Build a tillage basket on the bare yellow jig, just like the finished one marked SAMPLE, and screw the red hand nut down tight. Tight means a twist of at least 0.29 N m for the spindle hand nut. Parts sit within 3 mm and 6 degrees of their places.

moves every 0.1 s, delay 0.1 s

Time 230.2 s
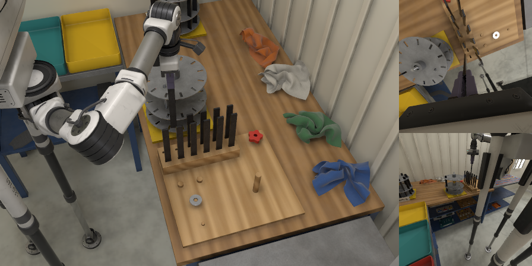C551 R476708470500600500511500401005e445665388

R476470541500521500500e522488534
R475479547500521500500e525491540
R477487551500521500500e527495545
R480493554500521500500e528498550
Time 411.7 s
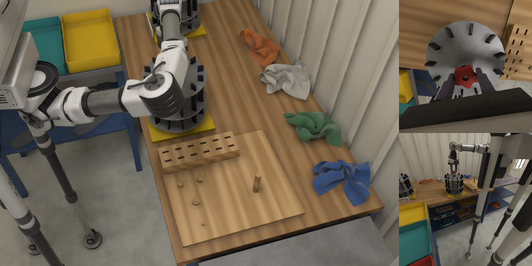C551 R475731519499600500551500414048e475676429

R498498500500562500500e500501501
R498498500500562500500e500500501
R498498500500562500500
R498498500500562500500e500499501
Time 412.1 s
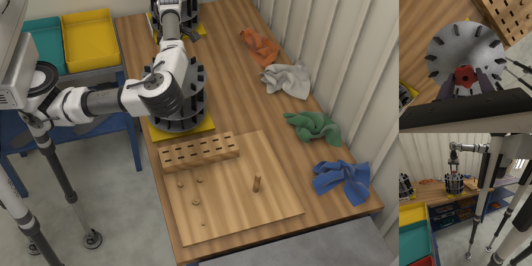C551 R475731519500600500478500402047e475676429

R499498500500562500500
R499498501500549500500e498495501
R499498501500526500500
hold
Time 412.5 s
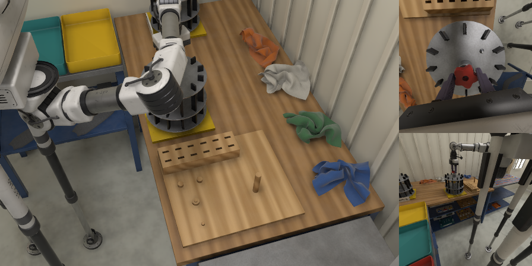C551 R475731519500600500409500459047e474673429

hold
hold
R499498501500499500514
hold
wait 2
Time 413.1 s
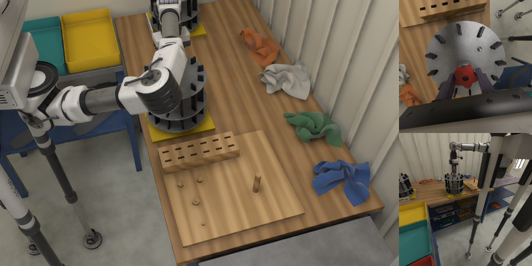C551 R475731519500600500406500465047e474673429

hold
hold
R500500499500487500500
R500500499500464500500
